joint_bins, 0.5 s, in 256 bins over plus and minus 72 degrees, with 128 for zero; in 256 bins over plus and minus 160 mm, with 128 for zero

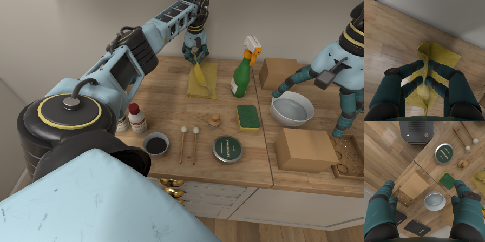R joints 126 -11 -117 61 -42 83 149, 466 93 1121, 0 0 -100, 0 100 0, 112, tips 19 -66 131, 19 66 131, -19 66 131, -19 -66 131. L joints 66 49 -47 40 -120 85 -41, 574 552 935, 13 7 -99, 90 -43 9, 1, tips 19 10 128, 19 -8 128, -19 -9 129, -19 9 129. Torso joints 724. Camera 101 60 1416, 38 46 -80, 77 -63 0

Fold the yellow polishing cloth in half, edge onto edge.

128 128 128 128 128 128 128 255 128 128 128 128 128 128 128 128 128 128 128 128 130 126 126 128 126 127 121 0 128 128 128 128 128 128 128 128 128 128 128 128 128
